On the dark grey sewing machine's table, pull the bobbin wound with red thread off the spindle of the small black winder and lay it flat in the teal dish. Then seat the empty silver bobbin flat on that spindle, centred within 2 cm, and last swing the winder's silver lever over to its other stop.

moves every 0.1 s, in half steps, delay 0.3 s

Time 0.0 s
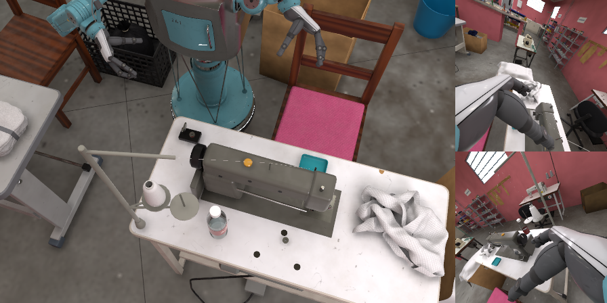C565 R417779466592539497487522403096t515488623i521606624m504606625e336804529 L543743435478550416404475510096t515512623i521394624m504394625e578736525

hold
Lm500502500
Li498500500m500519499
Li496500500m500544485
Li495500500m501555462
Lm502542456
Li498500500m502518468
Lm501504487
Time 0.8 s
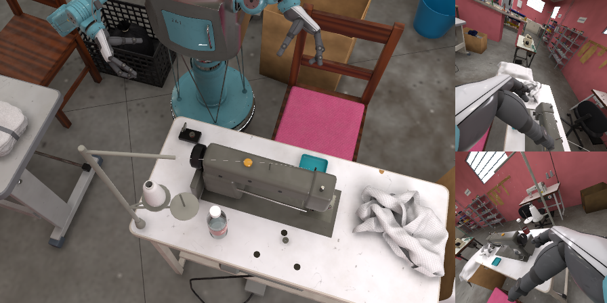C565 R417779466592539497487522403096t515488623i521606624m504606625e336804529 L543743435478550416404475510081t515512623i518394624m504438610e578736525

Lm500501494
Lm500500496
L499502499m500500496
L493506499501502504500
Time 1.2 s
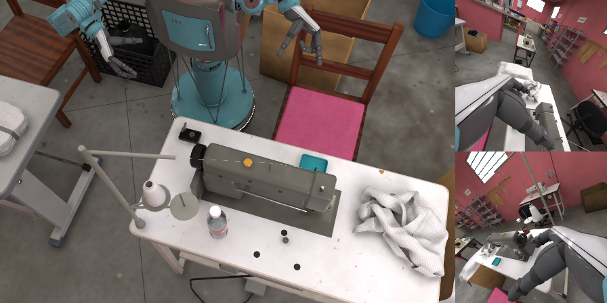C565 R417779466592539497487522403096t515488623i521606624m504606625e336804529 L543743435478550416404475510072t515512623i516395624m506456579e578736525

L480514497503506511500
L467524496507510518500e501504490
L455532494510512527500e501502487
L442538496513514535500e503506483
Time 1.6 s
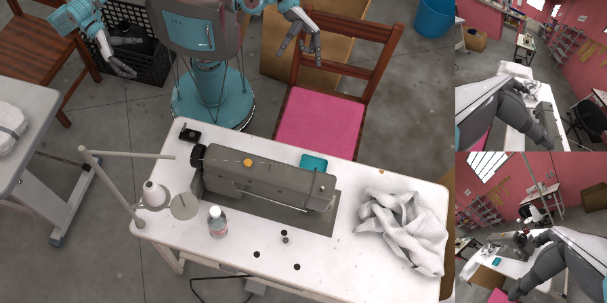C565 R417779466592539497487522403096t515488623i521606624m504606625e336804529 L541745435475550417405471512072t515512623i516395624m506456574e578736524

L426544500517518542500e506510477
L415548505521518550500e504514473
L405546513527516558500e507518470
L397540521532516567500e507520467
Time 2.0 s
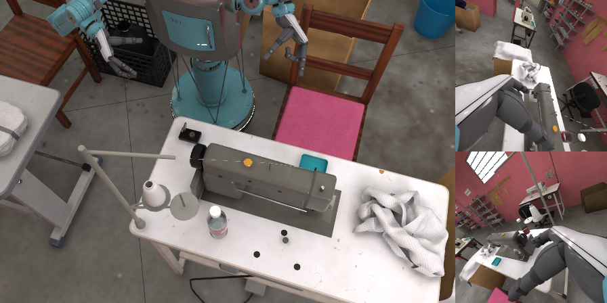C565 R417779466592539497487522403096t515488623i521606624m504606625e336804529 L530752434458549424414452517072t515512623i516395624m506456574e579737522

L391532529538514575500e509524466
L390520539544508581500e509528466
L391504544552504584500e509532463
L398488545561500589500e509536463
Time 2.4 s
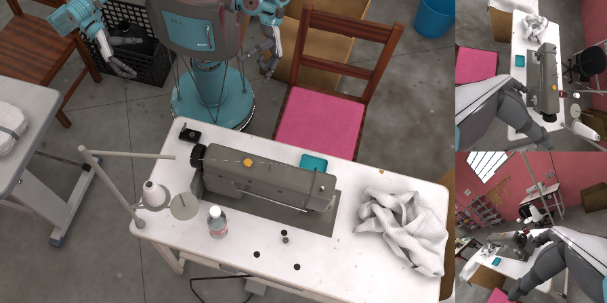C565 R417779466592539497487522403096t515488623i521606624m504606625e336804529 L508760438430537438446417511072t515512623i516394624m506456574e579740516

L409470539569496592500e509540463
L425456532579490591500
L441444520587486591500
L458438506595484589500
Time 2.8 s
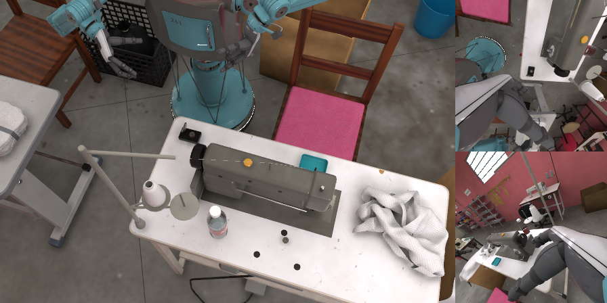C565 R417779466592539497487522403096t515488623i521606624m504606625e336804529 L483758448415505448514406469072t515512623i516394624m506456574e581747507

L477440489602482585500
L496448470609482581500
L510462453613480577500
L523480441616480571500
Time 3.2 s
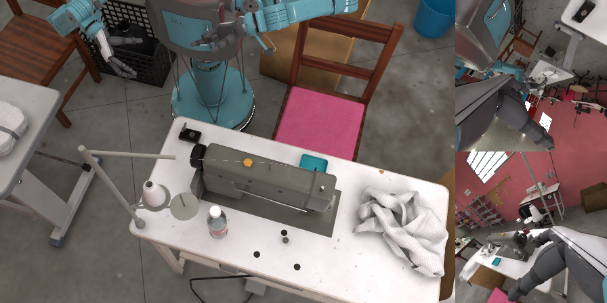C565 R417779466592539497487522403096t515488623i521606624m504606625e336804529 L474745449425492435564470429072t515512623i516394624m506456574e583756500

L531502432617482567500
L536522431617482561500
L537544435617484555500
L534560446613484551500
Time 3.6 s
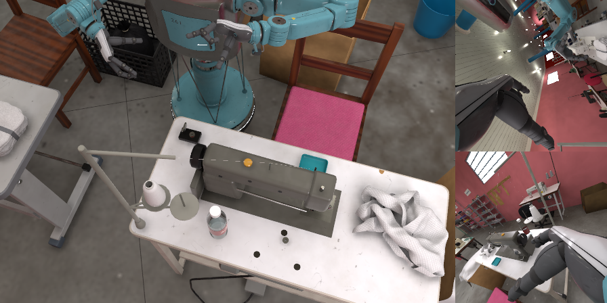C565 R417779466592539497487522403096t515488623i521606624m504606625e336804529 L478741437434515426565561455072t515512623i516394624m506456574e584767497

L531574458610486546500
L527584470606490541500
L521586482599492537500e504542510
L516584496593492531500e501530510
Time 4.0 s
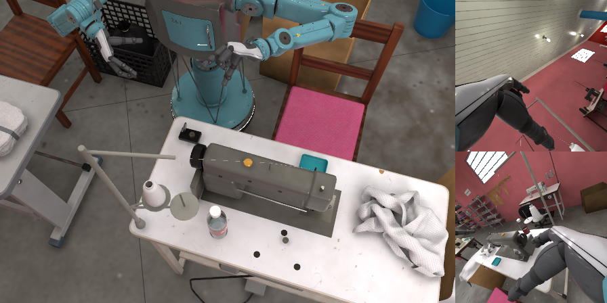C565 R417779466592539497487522403096t515488623i521606624m504606625e336804529 L484752426431542441538590520072t515512623i516394624m506456574e584774497

L511580506585494526500e501530510
L507570516576496523500e500528511
L504562518568498520500e501520510
L503552523558498516500
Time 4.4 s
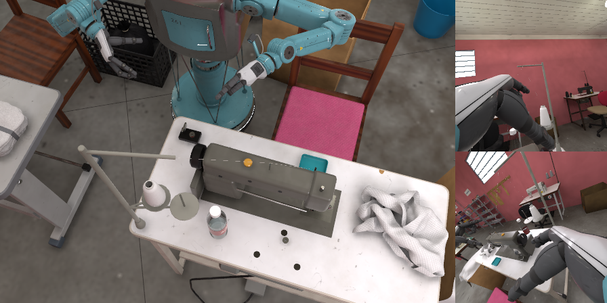C565 R417779466592539497487522403096t515488623i521606624m504606625e336804529 L488773425419553477512555583072t515512623i516394624m506456574e585785499

L501544521548500511500
L500530520538500510500
L500522517530500507500
L500514511518500504500
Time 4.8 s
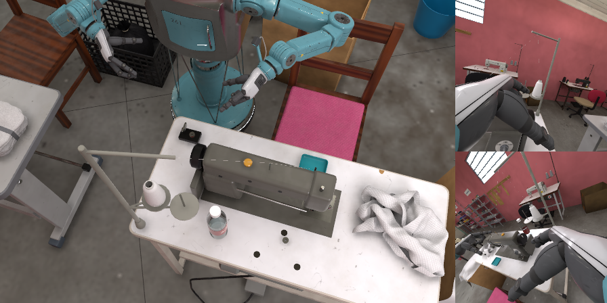C565 R417779466592539497487523403096t515488623i521606624m504606625e336805529 L489783430412548496506519598072t515512623i516394624m506456574e585789500

L500508503
hold
hold
hold
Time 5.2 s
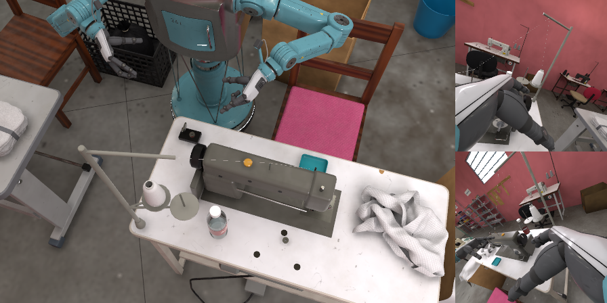C565 R417779466592539497487522403096t515488623i521606624m504606625e336804529 L489788433410543505505500600072t515512623i516394624m506456574e585792502

R499506499 L500504500501500499500e497506497
R500518497e499516499 L499518499e493534493
R500536497e494534494 L499536496e487566490
R499550496501500499500e493546493 L499550496e484588490
R499556496e492550494 L500556497e482594493
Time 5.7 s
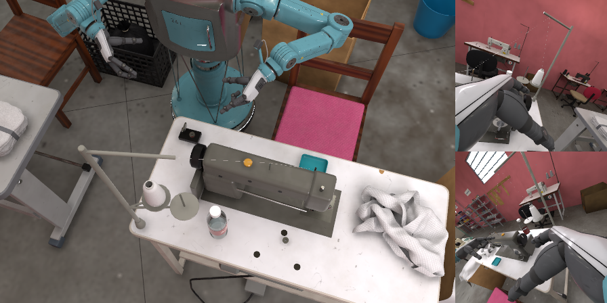C565 R417780466592539497487522403096t515488623i521606624m504606625e336805529 L489788433410544505505500600072t515512623i516394624m506456574e584792501

R500550500e492548491 L500550500e483586491
R500546503e492546489 L500546500e484580490
R499542501e492544489 L500544500e484576490
R500540503e490540487 L500540503e484574490
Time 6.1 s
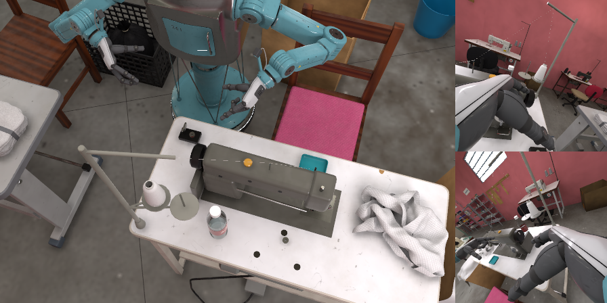C565 R416789465592539497487523404096t515488623i521606624m504606625e335814528 L488798433410544505505500600072t515512623i516394624m506456574e581809500

R503528503e490534482 L501528504e486564486
R503512503499500501500e494516486 Le490542487
L500500503
hold
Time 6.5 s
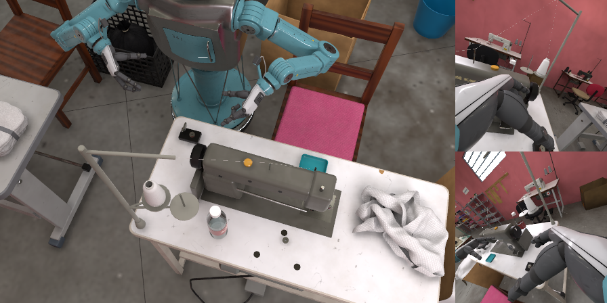C565 R416799465592539497487523404096t515488623i521606624m504606625e333823526 L488807433410544505505500600072t515512623i516394624m506456574e578826498

hold
R499504499
hold
L497508500t500496501i500504501
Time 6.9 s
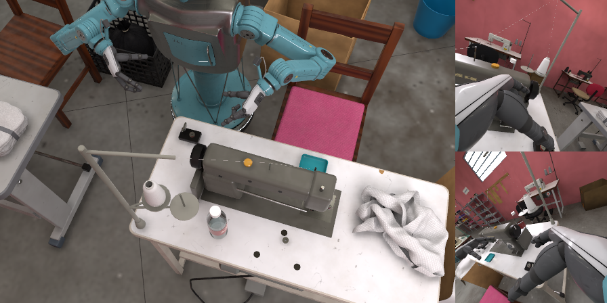C565 R417800466592540497487522403096t515488623i521606624m504606625e332825524 L489808434410544505505500600072t515512623i516394624m506456574e577831496

L487522499t500490501i500509501
L477540497t500489501i500511501
L467560499t500487500i500513500
L460572497499502501500t500488500i500513500
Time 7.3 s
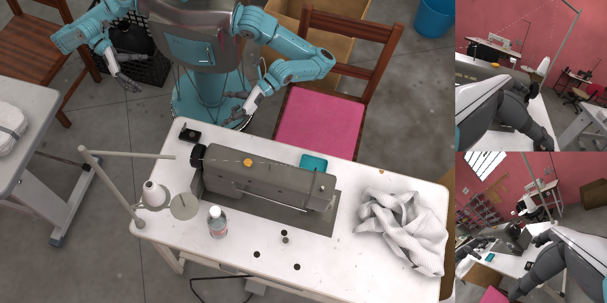C565 R417800466592540497487522403096t515488623i521606624m504606625e332825525 L488810433410544505505500600068t515510624i516397625m506456574e576832496

L459574496t500488500i500513500
L462572496t500486500i500513500
L466564497t500488500i500512500
L469554497t500490500i500510500
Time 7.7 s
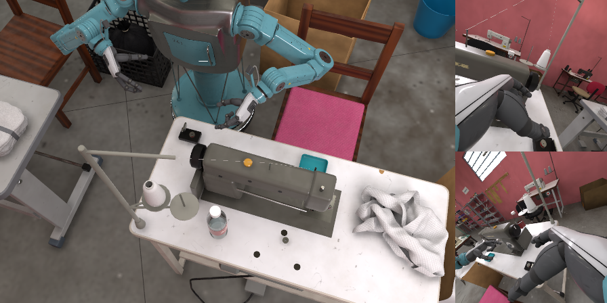C565 R417800466592540497487522403096t515488623i521606624m504606625e332825525 L482821433410544506506500600047t515496624i516412625m506456574e575835498

L475546497t500492500i500504500
L479540499t500498500i500503500
L482534499t500497500i499502500
L484528499t500497499i500505499
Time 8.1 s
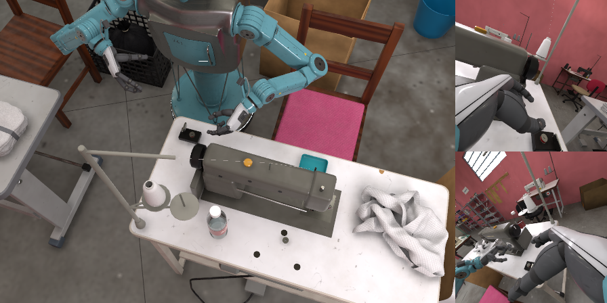C565 R417800466592540497487522403096t515488623i521606624m504606625e332825525 L473836432410544506507501600024t515481624i516428625m506456574e569844498

L487524499t500499500i499500500
L490518499t500496499i500504499
L494510500t501490498i501509498m500500497
L499504499t500501500i500499500m500500501
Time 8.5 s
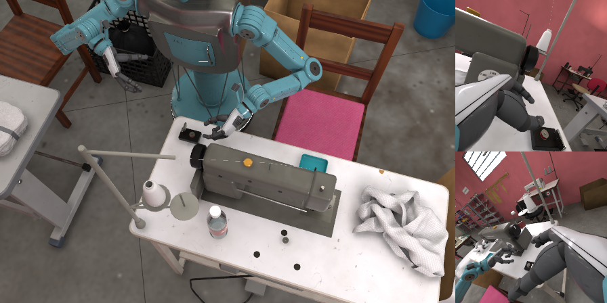C565 R417800466592540497487522403096t515488623i521606624m504606625e332825525 L470843431410544506506500600018t515476624i516431625m506456574e566848499

L500502500m500500501
hold
hold
hold
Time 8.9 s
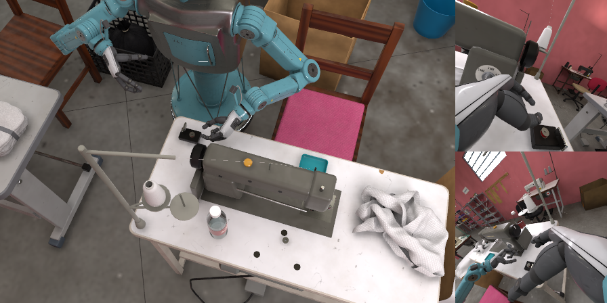C565 R417800466592540497487522403096t515488623i521606624m504606625e332825525 L469844431410544506506500600013t516473623i516434624m506456573e565849499

L490518507t500499500i500499500
L480536514t500494500i500503500m500500499
L472548520t500499500i500500501m500501500
L470548521t500495499i500504499m500500499
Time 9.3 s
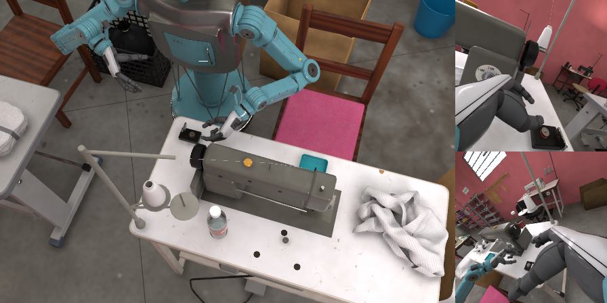C565 R417800466592540497487522403096t515488623i521606624m504606625e332825525 L469845431410544506506500600019t515477624i515430625m506456574e565849499

L469542517t500502500i499500500m500500501
L469532511
L473522507i500498501
L479514504
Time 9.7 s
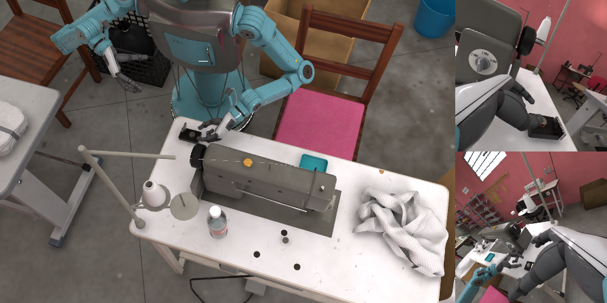C565 R417800466592540497487522403096t515488623i521606624m504606625e332825525 L463853435410544506506500600015t515474624i515431625m506457574e560855503

L487508501
L494506500i500501500
hold
hold
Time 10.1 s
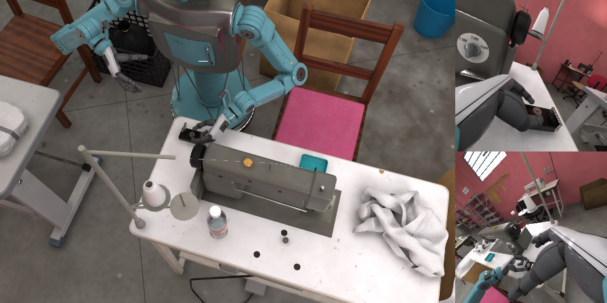C565 R417800466592540497487522403096t515488623i521606624m504606625e332825525 L458859437410544506506501600017t515475624i515430626m506457574e554860505

hold
L497502500
L494504500
hold
L499504499
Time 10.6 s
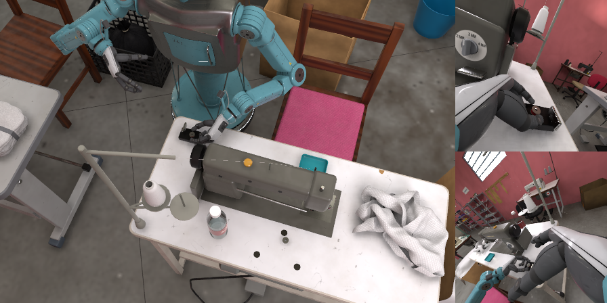C565 R417800466592540497487522403096t515488623i521606624m504606625e332825525 L457859437410544506506500600017t515475624i515431626m506457574e554860505

L500504500
Lt498500501
Lt497500501
hold
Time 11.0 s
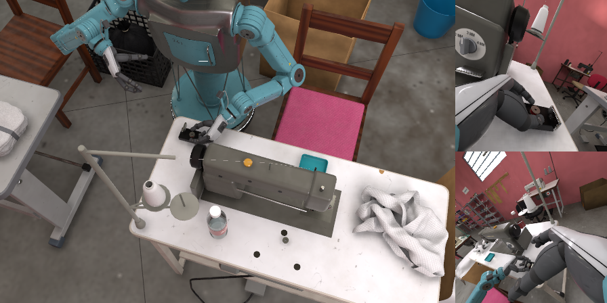C565 R417800466592540497487522403096t515488623i521606624m504606625e332825525 L456860437410543506506500600017t517476624i515431626m506457574e553861505

Lt496501500
Lt498494500i500506500
L499500499
Lt498493499i500501499
L499500501i500500499
Lt499493498i501508498m500500499
L500502500t499490497i501515497m500500497
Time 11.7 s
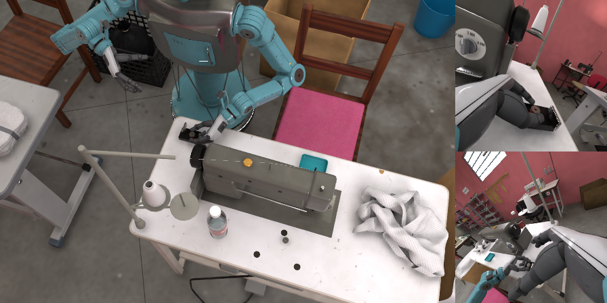C565 R417800466592540497487522403096t515488623i521606624m504606625e332825525 L456860436410544506506500600012t517472625i515432626m506457574e553861505

Lt500486496i502518496
Lt499490497i501514497m500500497
Lt500489497i502515496m500500497
Lt500487497i502516496m500500497
Lt500486496i503517495m500500497
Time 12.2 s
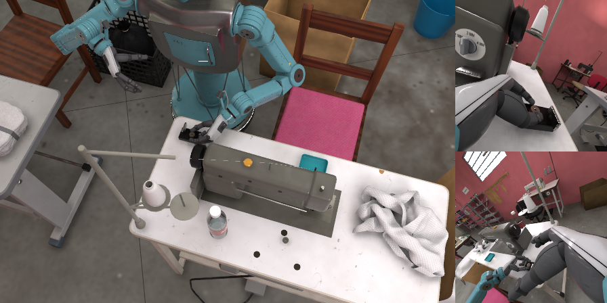C565 R417800466592540497487522403096t515488623i521606624m504606625e332825525 L456860436410543505506501600011t517470625i515432626m506456572e553861505

Lm500500497
Li502517495m500500497
Lt499488497i501515496m500500497
Lt499487496i501517495m500500497
L500500500t499486496i502517495
Lt500486496m500499498
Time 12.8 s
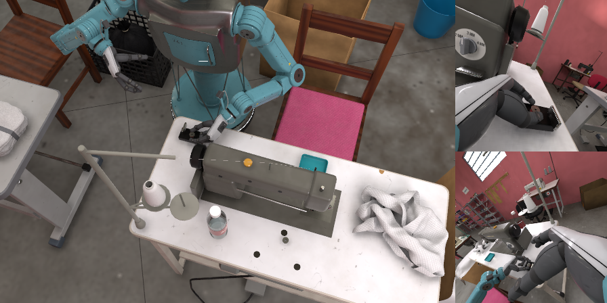C565 R417800466592540497487522403096t515488623i521606624m504606625e332825525 L456860436410544505506501600011t517470625i515432626m506456566e553861505

L501500501
hold
hold
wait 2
L503498500
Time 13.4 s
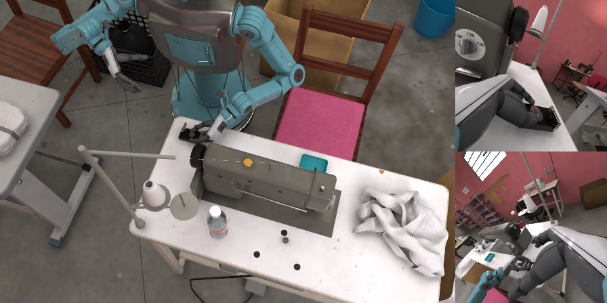C565 R416800466592540497487522403096t515488623i521606624m504606625e332825525 L456860437410544505506501600011t516470625i515432626m507455563e553861505

hold
L506498500
hold
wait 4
L503498500
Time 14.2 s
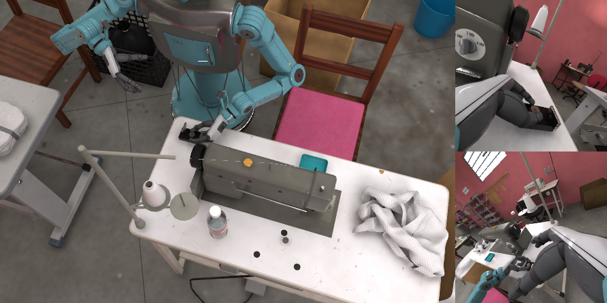C565 R416800466592539497487522403096t515488623i521606624m504606625e332825525 L456860437410544506507500600011t516470625i515432626m507455563e553861505

L500496500
L500494500
L501492501
L501492501
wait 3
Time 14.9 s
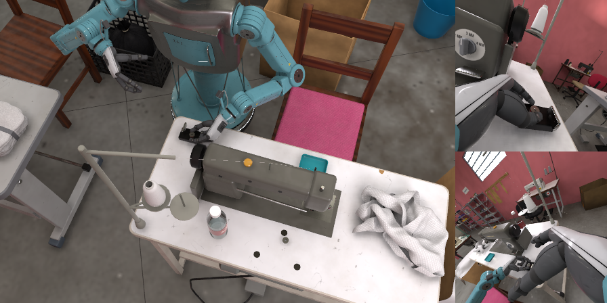C565 R416800466592539497487522403096t515488623i521606624m504606625e332825525 L456859437410544506506500600011t516470625i514432626m507455563e553861505

Lt501487496
Lt501491497i501508498
L500498497t501490497
L501496496t502490497i501505499
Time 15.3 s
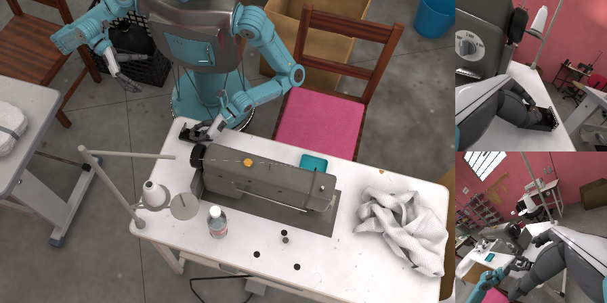C565 R417800466592540497487522403096t515488623i521606624m504606625e332825525 L456859437410544506506500600007t515468624i515438625m507455563e553861505

L501496496t500494498i500503499
L501492499t499498500i500501500
L501490499t500497499
L500488500t500495499i500501500
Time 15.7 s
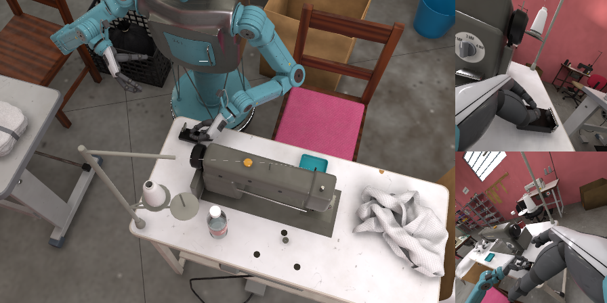C565 R417800466592540497487522403096t515488623i521606624m504606625e332825525 L456858437410544506506500600000t516462622i517445623m507455563e553861504

L499484501t501493498i501506498
L500482500t499506502i499494502m500501508
L500488500t499503503i499497503m500501512
hold
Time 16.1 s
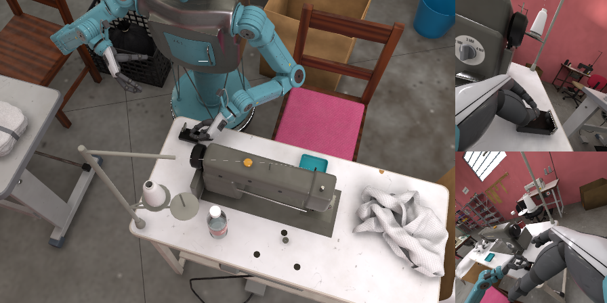C565 R417800466592540497487522403096t515488623i521606624m504606625e332825525 L456856437410544506506500600000t516459622i517446623m507455563e553861503

Lt499498501i500503501
Lt500495500i501507500
Lt500497499i501505499
L500500500500496500500t500501500i500501500
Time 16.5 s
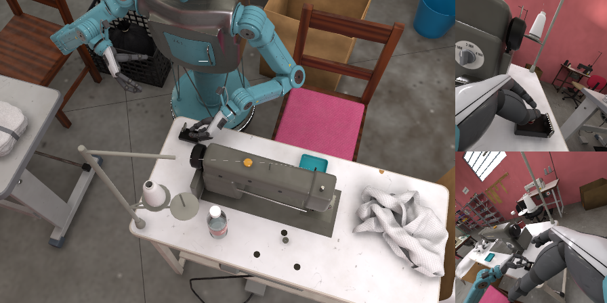C565 R417800466592540497487522403096t515488623i521606624m504606625e332825525 L456853437410544505506500600000t515462624i516442626m507457573e553860503

L500502503500490500500t500508500i499493500
L501504504500486500500t500513500i499486500
L501504504500486500500t500512500
L500504503500484500500t500508500
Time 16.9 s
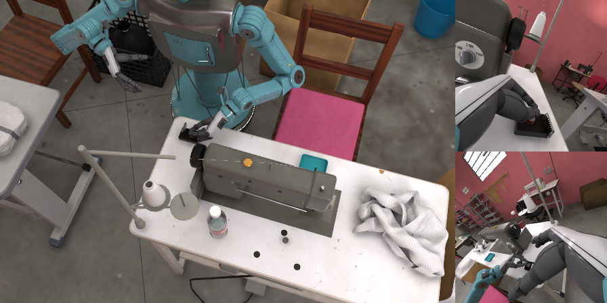C565 R417800466592540497487522403096t515488623i521606624m504606625e332825525 L456854437410544505505500600000t515460624i516447626m507456575e552861503

L500504503500484500500
L501506504501486499500
L501508501500490500500
L500512500500494500500
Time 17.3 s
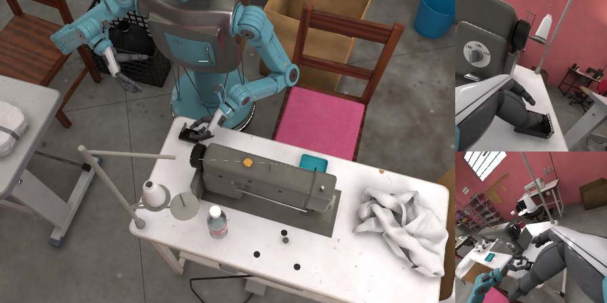C565 R417800466592540497487522403096t515488623i521606624m504606625e332825525 L456854437410543494493500600013t515473624i516433626m507456575e545866511

L500514500
L499514501
L500514500
L500512500
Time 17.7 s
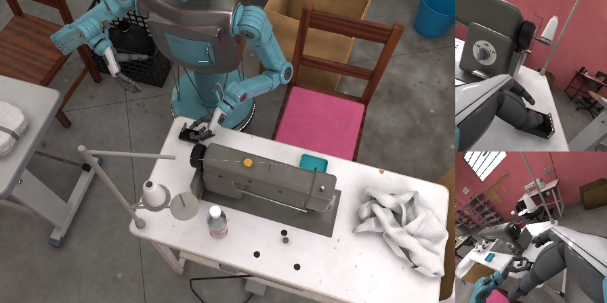C565 R417800466592540497487522403096t515488623i521606624m504606625e332825525 L457856437411544488487500599014t515474625i516433626m507456575e542868515

L500508500
L500504500
hold
hold
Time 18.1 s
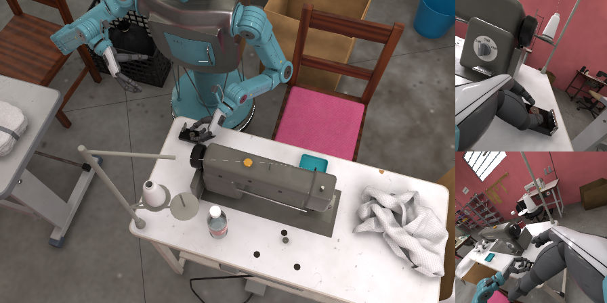C565 R417800466592540497487522403096t515488623i521606624m504606625e332825525 L457859437411544488487500599014t515474625i516433626m507456575e542868516

L500502500
L500504500t500501500
hold
L500504500t499501500
hold
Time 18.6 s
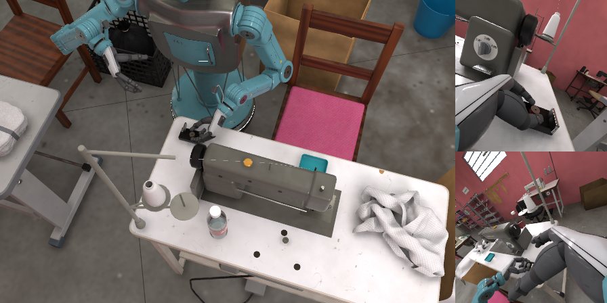C565 R417800466592540497487522403096t515488623i521606624m504606625e332825525 L457860437411544488487500599014t516474625i516433626m507456575e542868517

Lt498501500i499499500
hold
Li499499499
hold
Lt499495500i500505500
L500502500i500503500
Lt499495500i500504500
Lt499495500i500505500
Lt499500500
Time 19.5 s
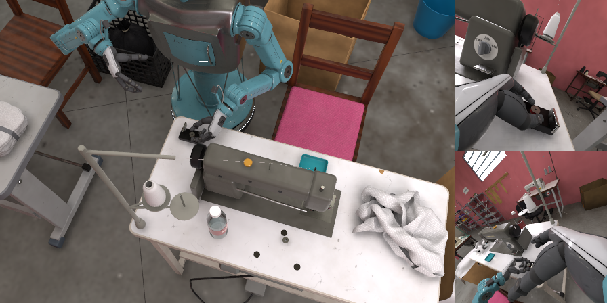C565 R417800466592540497487522403096t515488623i521606624m504606625e332825525 L457860437411544488487500599011t516471625i516435625m507456575e542868517

Lt499499500i500501500
Lt499494498i500504498m500500499
L499504501t500488497i501509497m500500497
Lt500485495i502512496
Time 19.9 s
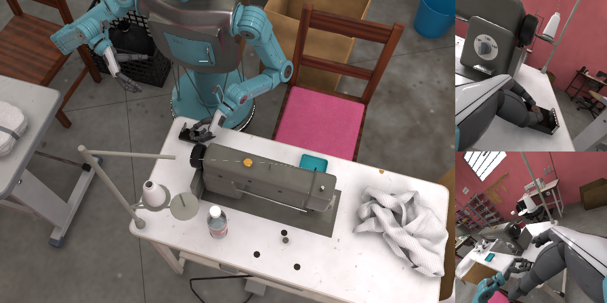C565 R417800466592540497487522403096t515488623i521606624m504606625e332825525 L457859437411544488487500599009t516471625i516437626m507456575e542868517

L500504500t500486496m500500497
Li502512496m500500497
Lm500500497
Lm500500497
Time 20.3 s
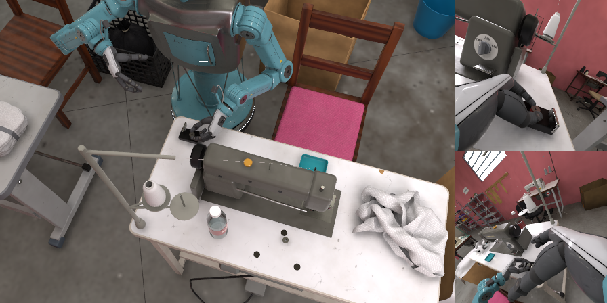C565 R417800466592540497487522403096t515488623i521606624m504606625e332825525 L457860437411544488487500599006t517468624i516438625m507456572e542868517

hold
L500500500m500500497
L500496500
L499492499m500500497
L499488499t500491498i501508498m500500497
L500486500t500494499i500505499
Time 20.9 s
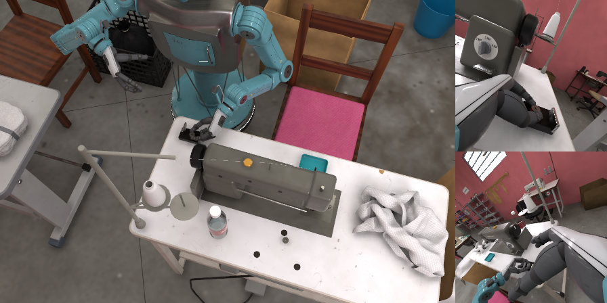C565 R417800466592540497487522403096t515488623i521606624m504606625e332825525 L457860437411544488487500599006t517468624i516438625m507456567e542868517

L500486500m500499499
L500484500t501494498
L501480499m500500501
L508474497
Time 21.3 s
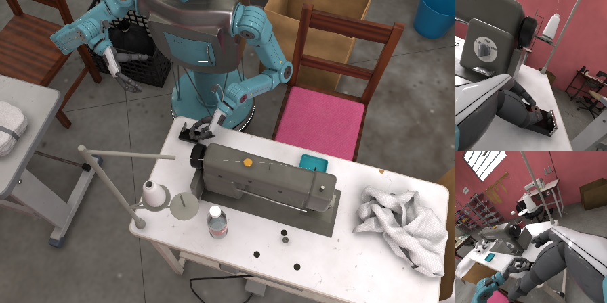C565 R417800466592540497487522403096t515488623i521606624m504606625e332825525 L457857437411544488487500599007t515469625i515437625m507456564e542868515

L521470490500498500500
L550478479500496500500
L578490470500496500500
L595498465500494500500e583450507
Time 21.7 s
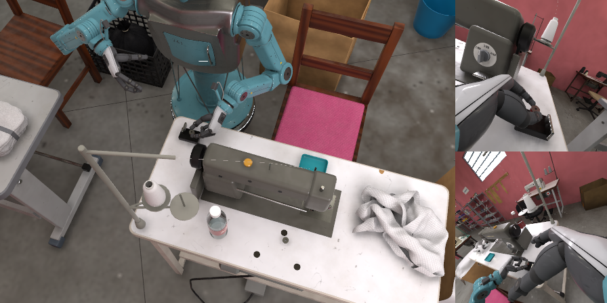C565 R417800466592540497487522403096t515488623i521606624m504606625e332825525 L458852437411544488487500599007t516469624i515437625m507456564e543867512

L600498462500492500500e581444513
L602498463500488500500e566448521
L603498465500484500500
L603500468501480499500
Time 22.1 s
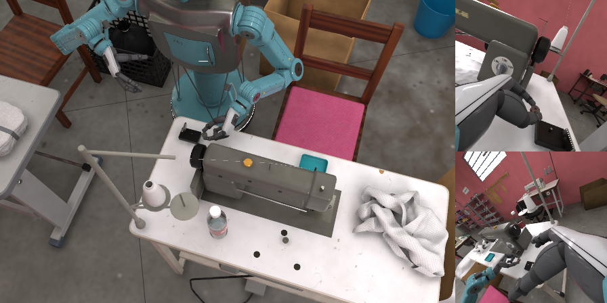C565 R417800466592539497487522403096t515488623i521606624m504606625e332825525 L472850431411544485484500599007t516469624i515437625m507456565e555861513

L602500469500476497500t500493499i501507498
L602500472501474496500t501492498i502509497m500499499
L602500472503472497500t501490498i502510497
L603500471503470497500t501489497i502511497
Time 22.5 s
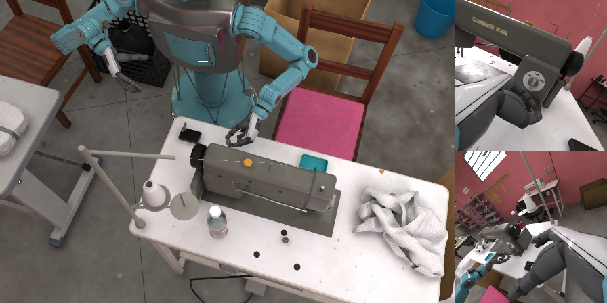C565 R417800466592539497487522403096t515488623i521606624m504606625e332825525 L494850424414544476473500596007t516469624i515437625m507456565e566851518

L603500473501468499500t501487496i501512496m500500499
L602500475501466496500
L603500473501466496500
L602500472501466496500i502513496e494506500
